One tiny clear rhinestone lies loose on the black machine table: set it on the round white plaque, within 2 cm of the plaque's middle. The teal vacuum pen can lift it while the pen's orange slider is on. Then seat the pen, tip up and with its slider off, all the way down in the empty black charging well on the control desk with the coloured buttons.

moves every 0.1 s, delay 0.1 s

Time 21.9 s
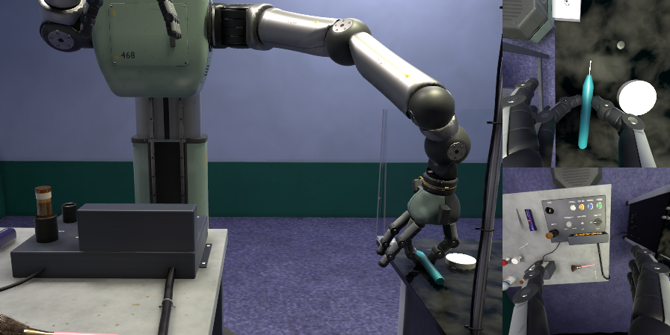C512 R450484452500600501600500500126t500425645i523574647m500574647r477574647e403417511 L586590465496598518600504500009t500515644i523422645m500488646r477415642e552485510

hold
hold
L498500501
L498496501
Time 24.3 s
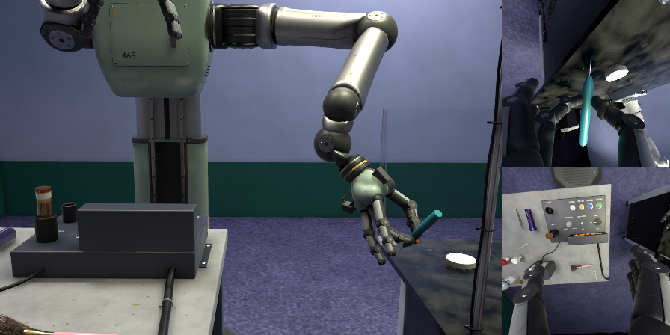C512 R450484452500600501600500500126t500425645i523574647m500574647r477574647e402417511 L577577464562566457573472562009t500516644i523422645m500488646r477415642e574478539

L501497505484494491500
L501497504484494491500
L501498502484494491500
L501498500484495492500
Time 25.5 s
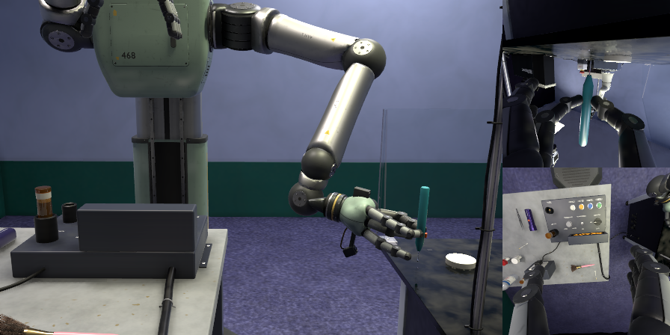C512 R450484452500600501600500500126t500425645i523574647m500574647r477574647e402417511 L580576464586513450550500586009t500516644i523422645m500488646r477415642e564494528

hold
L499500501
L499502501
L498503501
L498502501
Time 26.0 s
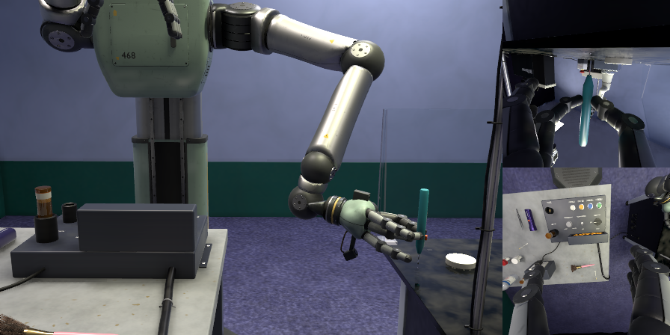C512 R450484452500600501600500500126t500425645i523574647m500574647r477574647e402417511 L580578464586512450550500586009t500516644i523422645m500488646r477415642e564495527

hold
hold
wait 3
L500499500
hold
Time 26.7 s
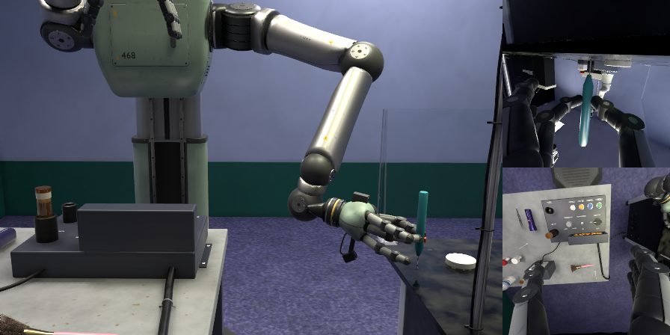C512 R450484452500600501600500500126t500425645i523574647m500574647r477574647e402417511 L580578464586512450551500586009t500516644i523422645m500488646r477415642e563496527

hold
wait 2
L498499500
hold
L499500501
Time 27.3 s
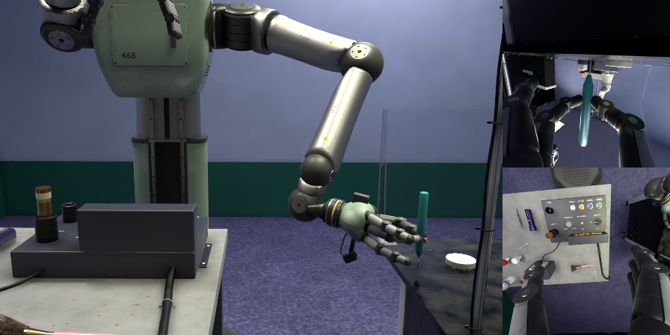C512 R450484452500600501600500500126t500425645i523574647m500574647r477574647e402417511 L580579463586512450551500586009t500516644i523422645m500488646r477415642e563496526

hold
L499500501
hold
hold
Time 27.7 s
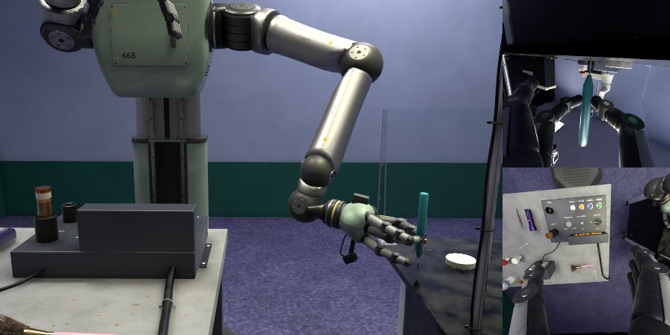C512 R450484452500600501600500500126t500425645i523574647m500574647r477574647e402417511 L580579463586512450550500586009t500516644i523422645m500488646r477415642e563496526

hold
L499498501
L499496501
L500492501
L500489501
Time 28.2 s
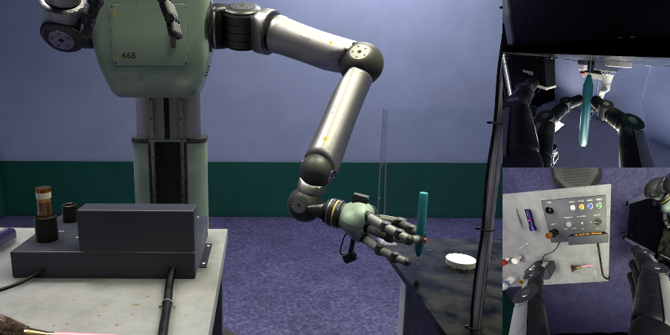C512 R450484452500600501600500500126t500425645i523574647m500574647r477574647e402417511 L580578463586512450551500586009t500516644i523422645m500488646r477415642e563495527

L499492501
hold
hold
hold
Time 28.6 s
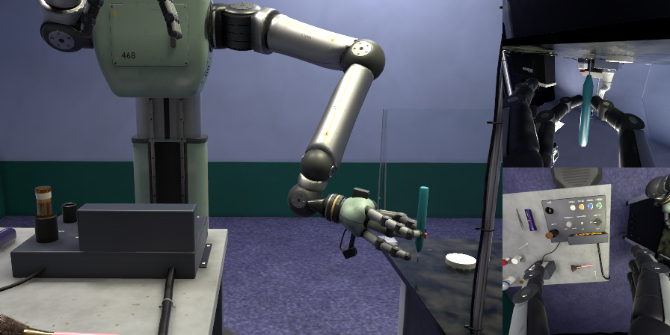C512 R450484452500600501600500500126t500425645i523574647m500574647r477574647e402417511 L580576463586512450551500586009t500516644i523422645m500488646r477415642e564495527

L499495500503501499500
L497493499508502499500
L496495497512504499500
L495499495516505499500
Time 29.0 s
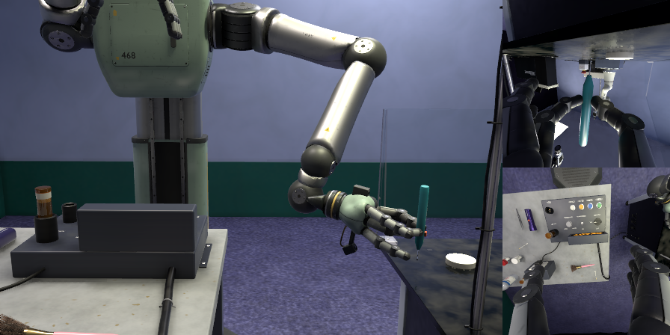C512 R450484452500600501600500500126t500425645i523574647m500574647r477574647e402417511 L579575463585516449552492585009t500516644i523422645m500488646r477415642e565493528

L496501495517506499500
L496501495517506500500
L496501495518506500500
L496501494518506500500
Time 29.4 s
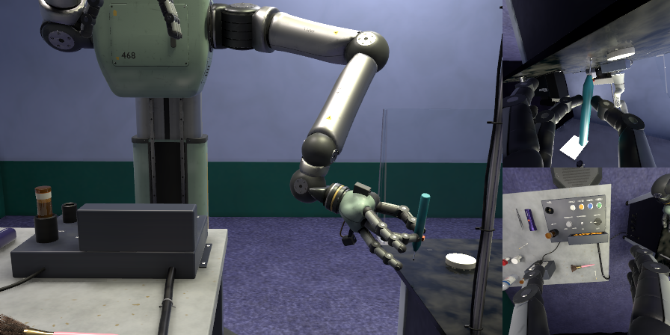C512 R450484452500600501600500500126t500425645i523574647m500574647r477574647e402417511 L578576460580529447560471575009t500516644i523422645m500488646r477415642e566490529

L497501495518506501500e500492496
L497500495518506502500e500490495
L498499495517507502500e500486497
L499500496517507503500
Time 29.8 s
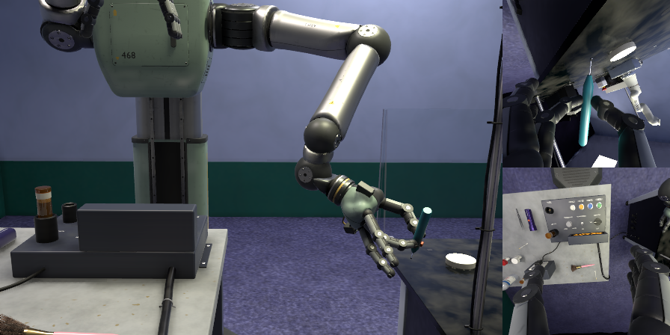C512 R450484452500600501600500500126t500425645i523574647m500574647r477574647e402417511 L576578457573546450568452556009t500515644i523422645m500488646r477415642e567484529

L499500496517507503500
L500499495517508504500
L501499496516508504500
L502499497516508504500
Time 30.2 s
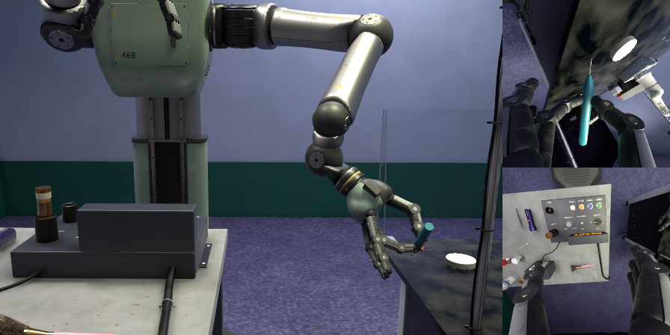C512 R450484452500600501600500500126t500425645i523574647m500574647r477574647e402417511 L577578455566561455575445536009t500515644i523422645m500488646r477415642e568480529

L503499497516509505500
L503499497515510506500
L503499498514510506500
L504499498514511505500e501498503
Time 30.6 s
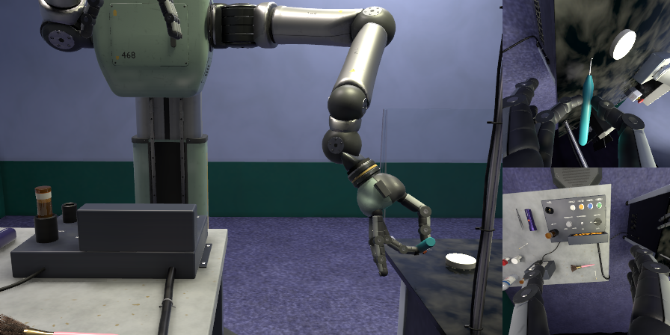C512 R450484452500600501600500500126t500425645i523574647m500574647r477574647e402417511 L578579454554575463583446512009t500515644i523422645m500488646r477415642e570476531

L504499498514511505500e502499501
L504500500514512506500
L505499500513512506500
L505499502512513506500
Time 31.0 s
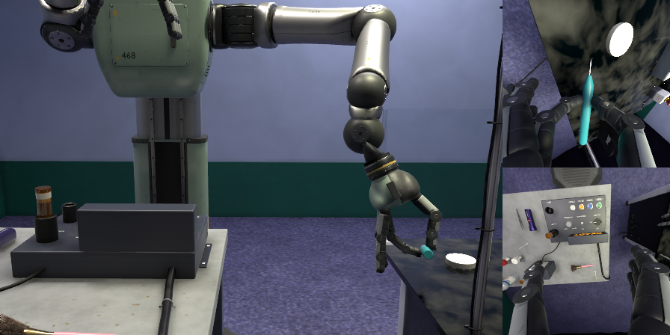C512 R450484452500600501600500500126t500425645i523574647m500574647r477574647e402417511 L580580453541586471587453486009t500515644i523422645m500488646r477415642e571475532

L504500502512513506500
L505500502512513505500
L504501503511514505500
L504501503510515505500
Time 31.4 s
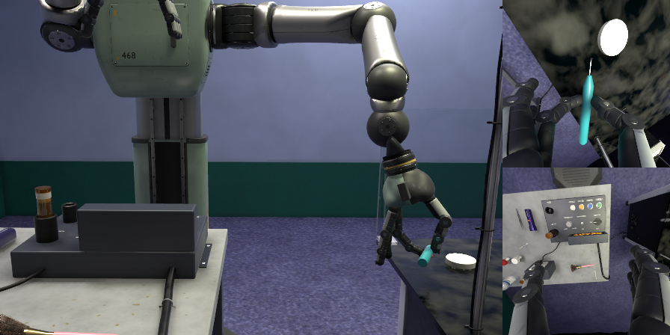C512 R450484452500600501600500500126t500425645i523574647m500574647r477574647e402417511 L582581454529594481585466461009t500515644i523422645m500488646r477415642e570474531

L504502504510515505500
L503502505510515504500
L503502506510516504500
L503502505509516504500
